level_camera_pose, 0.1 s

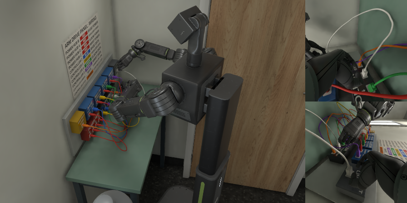R -220 910 1572, -74 66 15, -21 -1 -98, 9, tips 15 24 90, 15 55 91, 6 36 59, -8 35 51, -18 33 46. L -212 1017 1443, -74 66 11, -14 0 -99, 10, tips 14 -23 90, 14 -55 92, 5 -36 62, -9 -33 55, -18 -32 50. Base. Camera 1975, 0 60 80, 100 0 0
R445728643426566515479499402009t500500500i500500500m500500500r500500500l500500500 L447754611426566511486500401010t500500500i500500500m500500500r500500500l500500500 B500500500

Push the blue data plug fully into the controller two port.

R445727643426566515479499402009t499500500m500501503r500499504l500500501 L459747605427568504494499400009t500499500m500500499r500500499
